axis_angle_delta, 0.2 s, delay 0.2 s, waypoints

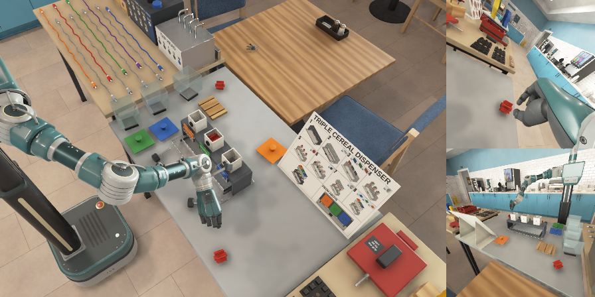R 447 -605 143, -8 -30 -95, -32 -90 31, 2, tips 15 35 124, 16 60 126, 6 44 74, -10 40 66, -22 39 60. Base. Camera 164 -1031 1320, 34 47 -82, 81 -59 0

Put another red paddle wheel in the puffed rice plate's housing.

position: -2.9 -4.4 -5.0; rotation: -0.76 0.05 -0.65 2.3; gripper: 0.1; thumb: 0.0 0.0 0.0; index: -0.1 0.0 0.0; middle: 0.0 0.0 -0.1; ring: 0.0 0.0 0.0; little: 0.0 0.0 0.0
base: 0.0 -0.1 0.0
